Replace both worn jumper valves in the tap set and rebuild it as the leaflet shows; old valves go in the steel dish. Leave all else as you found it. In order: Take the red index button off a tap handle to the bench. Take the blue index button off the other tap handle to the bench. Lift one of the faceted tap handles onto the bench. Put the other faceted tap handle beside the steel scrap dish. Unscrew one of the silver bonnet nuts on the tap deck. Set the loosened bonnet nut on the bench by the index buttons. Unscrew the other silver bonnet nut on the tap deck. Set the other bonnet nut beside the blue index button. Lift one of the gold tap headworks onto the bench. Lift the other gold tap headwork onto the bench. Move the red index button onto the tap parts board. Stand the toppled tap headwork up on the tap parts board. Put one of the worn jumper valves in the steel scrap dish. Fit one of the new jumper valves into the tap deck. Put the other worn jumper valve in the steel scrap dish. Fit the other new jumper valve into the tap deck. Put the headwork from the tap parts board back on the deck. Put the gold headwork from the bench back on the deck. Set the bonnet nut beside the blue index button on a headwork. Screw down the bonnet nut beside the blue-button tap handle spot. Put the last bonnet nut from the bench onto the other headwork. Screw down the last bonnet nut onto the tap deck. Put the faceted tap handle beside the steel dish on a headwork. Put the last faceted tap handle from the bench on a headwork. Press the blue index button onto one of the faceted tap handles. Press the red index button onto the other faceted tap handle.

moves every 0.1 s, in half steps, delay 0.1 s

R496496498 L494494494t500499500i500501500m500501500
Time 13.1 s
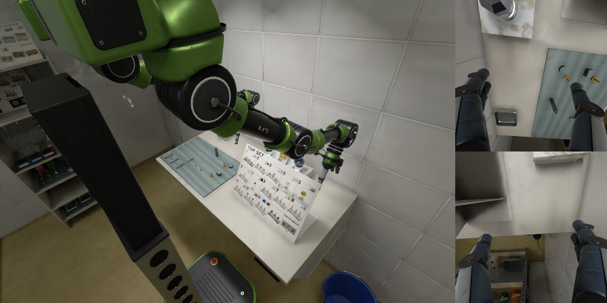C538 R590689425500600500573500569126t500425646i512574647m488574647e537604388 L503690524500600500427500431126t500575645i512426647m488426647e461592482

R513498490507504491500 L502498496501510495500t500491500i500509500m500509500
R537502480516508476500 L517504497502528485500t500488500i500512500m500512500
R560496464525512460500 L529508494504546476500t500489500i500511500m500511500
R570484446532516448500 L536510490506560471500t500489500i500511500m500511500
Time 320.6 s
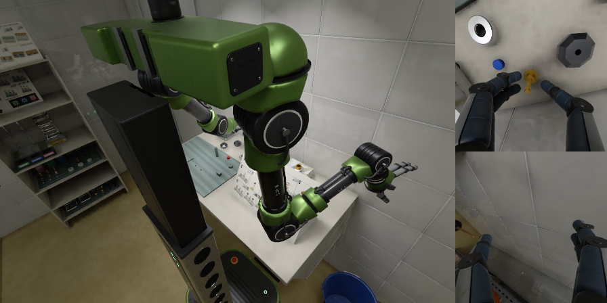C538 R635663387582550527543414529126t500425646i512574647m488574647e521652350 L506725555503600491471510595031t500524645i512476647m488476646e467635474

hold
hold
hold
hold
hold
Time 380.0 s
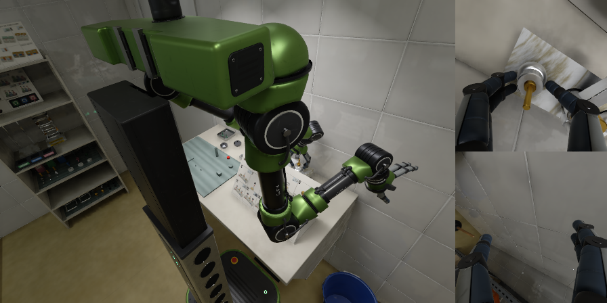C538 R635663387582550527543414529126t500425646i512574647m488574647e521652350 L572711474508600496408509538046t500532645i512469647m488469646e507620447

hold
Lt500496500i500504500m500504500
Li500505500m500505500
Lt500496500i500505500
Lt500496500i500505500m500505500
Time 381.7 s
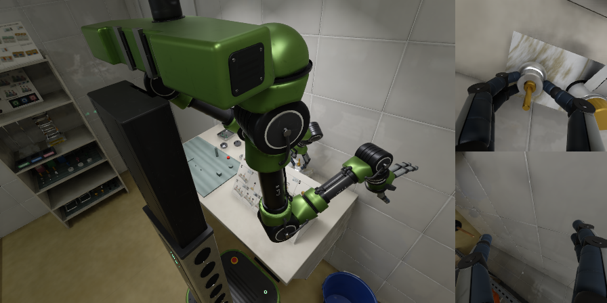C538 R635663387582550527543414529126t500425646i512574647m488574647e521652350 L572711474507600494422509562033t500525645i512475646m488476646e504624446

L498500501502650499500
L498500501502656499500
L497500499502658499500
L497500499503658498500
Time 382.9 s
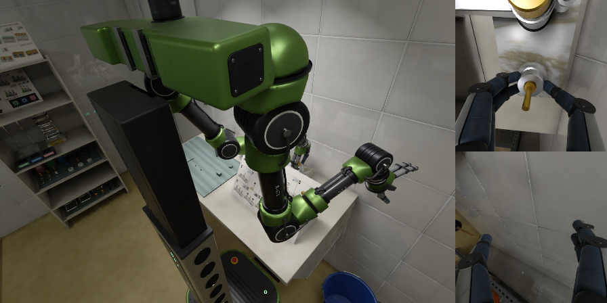C538 R635663387582550527543414529126t500425646i512574647m488574647e522652350 L573711474493600495579509560033t500526645i512476646m488476646e481642441

hold
L497498502500496500500t500488497i500509497m500509497
L497498502500486500500t500496499i500503499m500503499
L495498503500468500500t500501500i500499500m500499500
L495498503500444500500t500502500i500498500m500498500
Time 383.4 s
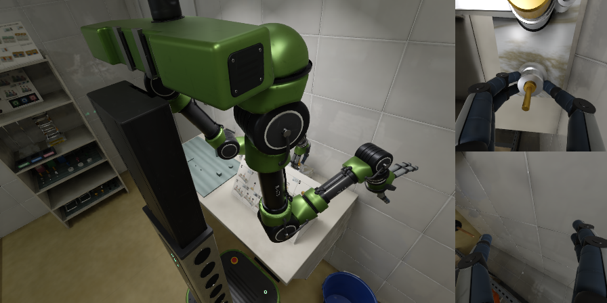C538 R635663387582550527543414529126t500425646i512574647m488574647e522652350 L573711474493600495578508561033t500526645i512475646m488476646e481642441

L494498501498412501500t500504500i500497500m500497500
L496498500500386500500t500504500i500496500m500497500
L497498499500366500500t500505500i500495500m500495500
L497498502502354499500t500503501m500496500
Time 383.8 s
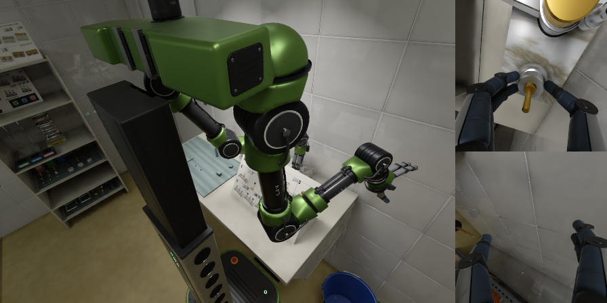C538 R635663387582550527543414529126t500425646i512574647m488574647e522652350 L572711474495600491549510586040t500530645i512473646m488472647e484640440

L497496502502348499500t500501501
L497496502503346501500
L496496500501346502500
L496496500501350502500
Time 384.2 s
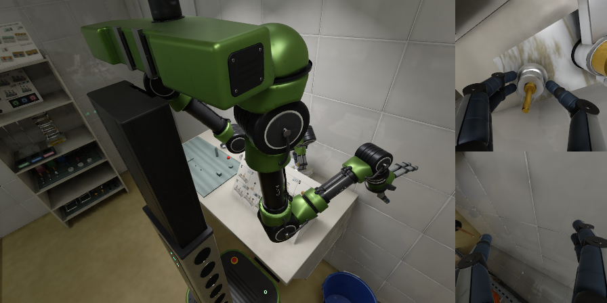C538 R635663387582550527543414529126t500425646i512574647m488574647e522652350 L572711474503599490474510596046t500533646i512469646m488469647e493634442

L494496501502368503500
L494496501502392503500
L493496500499428503500
hold
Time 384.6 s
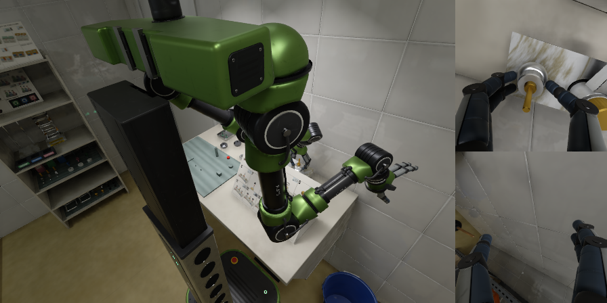C538 R635663387582550527543414529126t500425646i512574647m488574647e521652350 L572711474508600495416509554046t500532646i512469646m488469647e504624446

hold
hold
L496496500500498500500
hold
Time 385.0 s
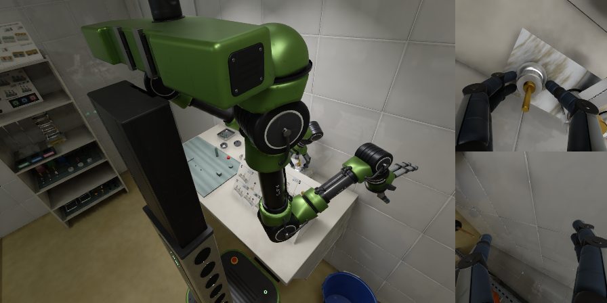C538 R635663387582550527543414529126t500425646i512574647m488574647e521652350 L572711474508600496408509539046t500532646i512469646m488469647e506621447

hold
Lt500496500i500504500m500504500
Lt500495500i500505500m500505500
Lt500495500m500505500
Lt500495500i500505500m500505500
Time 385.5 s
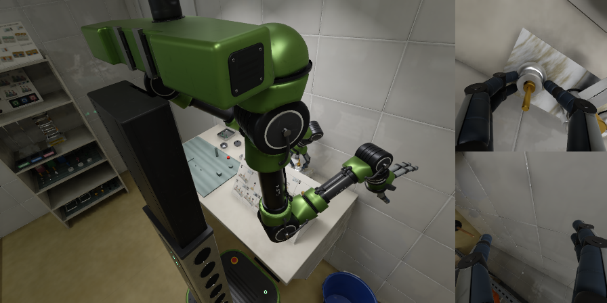C538 R635663387582550527543414529126t500425646i512574647m488574647e521652350 L572711474508600496408509538040t500529646i512472646m488472647e506621447

Lt500495500i500505500m500505500
Lt500498500i500499500m500501500
Lt500494498i500504499m500505499
Lt500488496i500509497m500509497
L496498500500504500500t500483494i500514496m500514496
L498498501500524500500
L498498501502550499500m500514496
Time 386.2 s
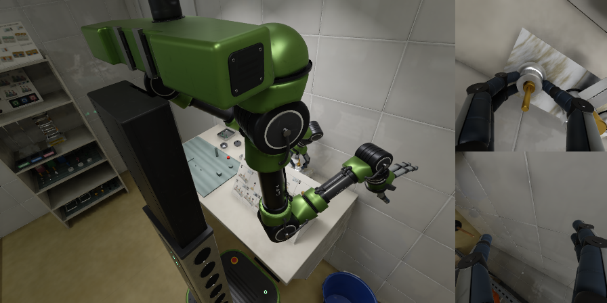C538 R635663387582550527543414529126t500425646i512574647m488574647e521652350 L572711474508600496408509538033t500525645i512474646m488474647e506621447

L501498502502586499500
L501498502502616499500
L501498502502638499500
L501498502502650499500
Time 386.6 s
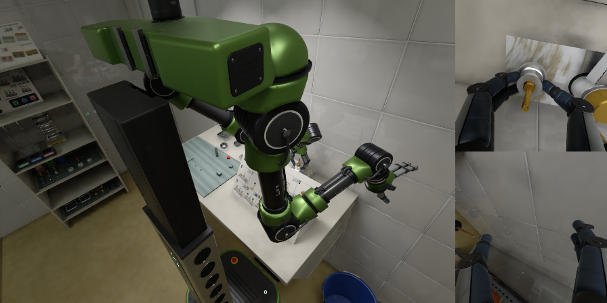C538 R635663387582550527543414529126t500425646i512574647m488574647e521652350 L572711474506600493434509575033t500525645i512475646m488475646e502626444

L500498500502654499500
L500498500502658499500
L497498499503658501500i500514496m500511497
L497498499503656498500
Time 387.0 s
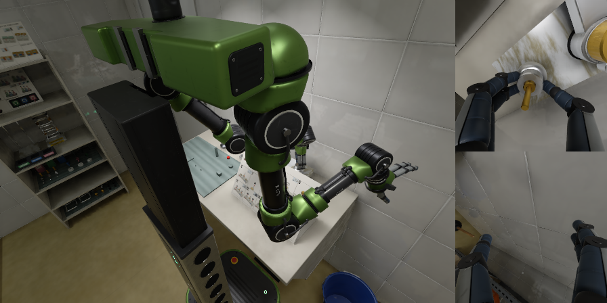C538 R635663387582550527543414529126t500425646i512574647m488574647e522652350 L573711474499599490509510599033t500525645i512474646m488476646e491636441

L496498500503638498500
L494498501502614496500
L498498501501576497500
L498498501501544497500
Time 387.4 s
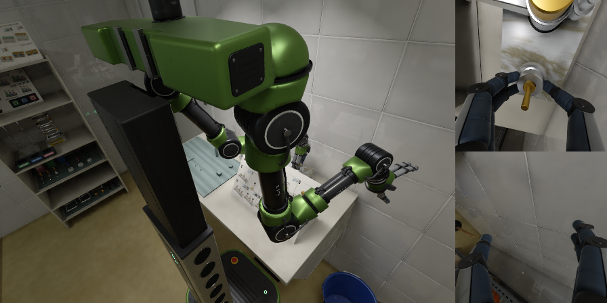C538 R635663387582550527543414529126t500425646i512574647m488574647e521652350 L573711474493600494571509570033t500525645i512475646m488475647e483641440

Li500511497m500513496
hold
hold
hold
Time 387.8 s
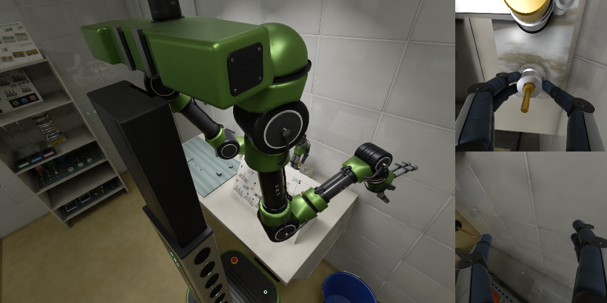C538 R635663387582550527543414529126t500425646i512574647m488574647e521652350 L573711475493600496579508560033t500525645i512476646m488474647e481642441

Lt500488497i500508498m500511497
L499496498t500496499i500503499m500504499
Lt500501500i500499500m500499500
L499492498t500502500i500498500m500498500
L497476499t500503500i500497500m500497500
L494454501498498501500t500504500i500496500m500496500
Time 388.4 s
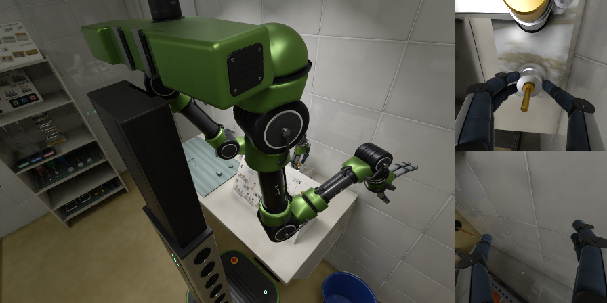C538 R635663387582550527543414529126t500425646i512574647m488574647e522652350 L573711474493600495580508560036t500526645i512474646m488472647e481642441

L481424511500492500500t500508500i500492500m500493500
L463402524498482501500i500493500
L435400543500468500500t500506500
L409412562498454501500
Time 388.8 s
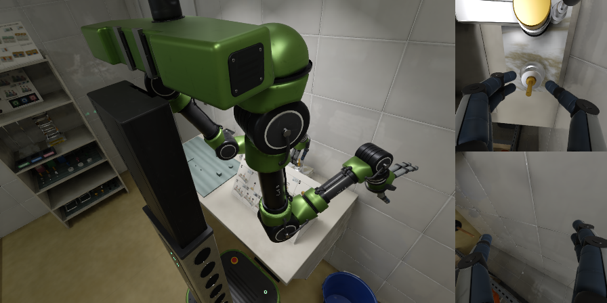C538 R635663387582550527543414529126t500425646i512574647m488574647e522652350 L571702476494600495578508563049t500533645i512467646m488467647e479643441

L386438575498442501500
L376460586498434501500
L371482589499430503500
L370496590499426503500
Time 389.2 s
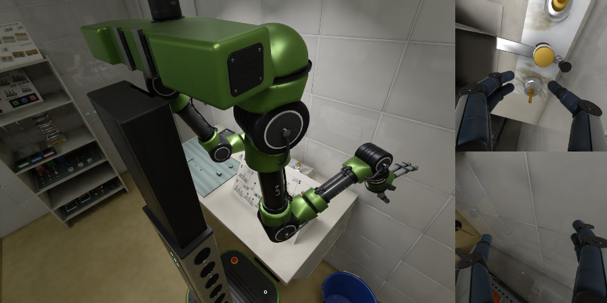C538 R635663387582550527543414529126t500425646i512574647m488574647e522652350 L557690486496600493558509581054t500536645i512465646m488465647e470646441

L368510591499424503500
L370518590501424502500
L368530588501424502500
L372538586501424502500
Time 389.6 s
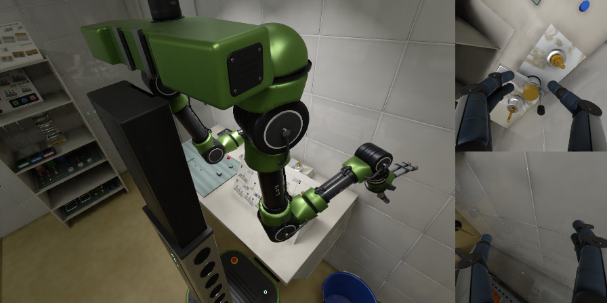C538 R635663387582550527543414529126t500425646i512574647m488574647e522652350 L537691500498600491523510597054t500536645i512465646m488465647e462648442

L374546585501424502500
L377556583501426502500
L379566579501428502500
L386578575501432502500
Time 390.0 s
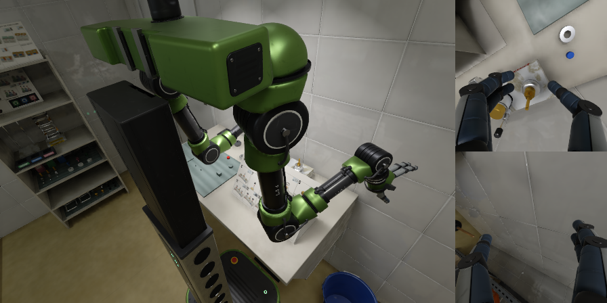C538 R635663387582550527543414529126t500425646i512574647m488574647e522652350 L518697513502600490482510598054t500536645i512465646m488465647e456650443

L395592570501438502500
L408604560501444502500
L429608545501458502500
L452602529501470502500
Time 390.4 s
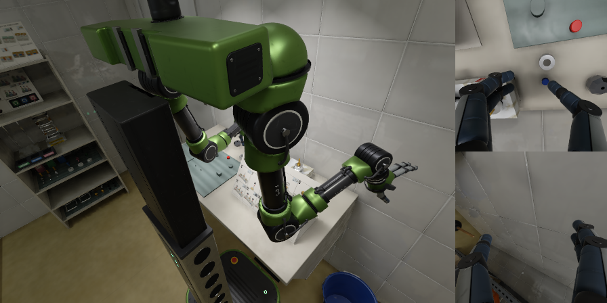C538 R635663387582550527543414529126t500425646i512574647m488574647e522652350 L501711524505600491450510586054t500536645i512465646m488465647e454649447

L472574515
hold
hold
hold
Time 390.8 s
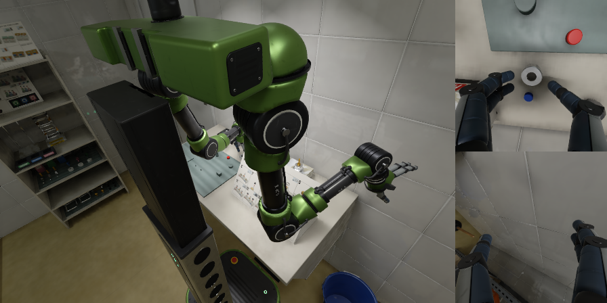C538 R635663387582550527543414529126t500425646i512574647m488574647e522652350 L495724528505600492439510579054t500536645i512465646m488465647e454649450

hold
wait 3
L501500497
hold
hold
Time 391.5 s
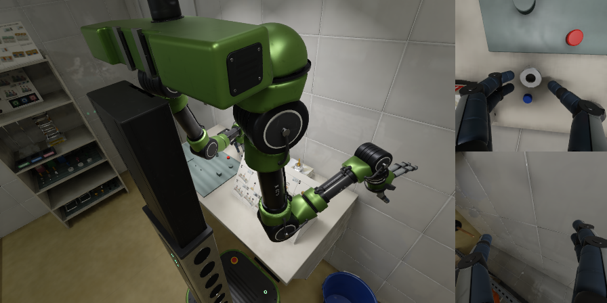C538 R635663387582550527543414529126t500425646i512574647m488574647e522652350 L495725528505600492439509579054t500536645i512465646m488465647e454649450

hold
L500498500
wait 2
L499514498
L499530498502498499500
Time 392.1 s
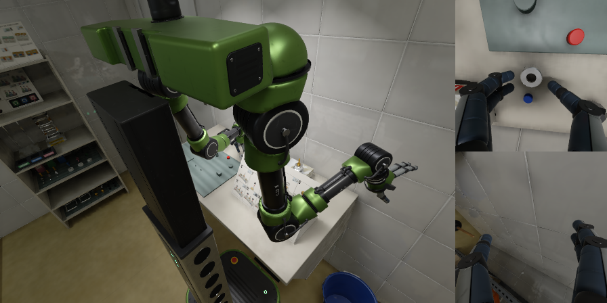C538 R635663387582550527543414529126t500425646i512574647m488574647e522652350 L496725528505600492439509579054t500536645i512465646m488465647e455649450

L499540498
L499538498
hold
L499512498
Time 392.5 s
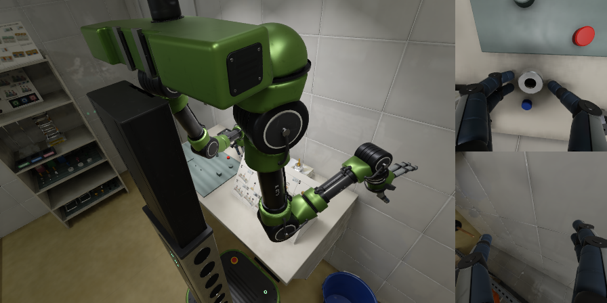C538 R635663387582550527543414529126t500425646i512574647m488574647e522652350 L496730528505600493438509578054t500536645i512465646m488465647e455648451

hold
hold
hold
Lt500495500i500505500m500505499
hold
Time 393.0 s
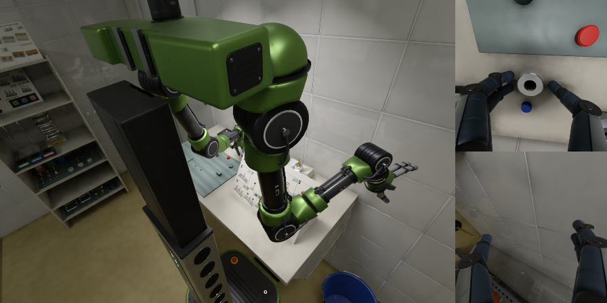C538 R635663387582550527543414529126t500425646i512574647m488574647e522652350 L496731528505600493438509578054t500536645i512465646m488465647e456648451

Lm500505499
Lt500496500i500505500m500505500
Lt500496500i500505500
Lt500496500m500504500
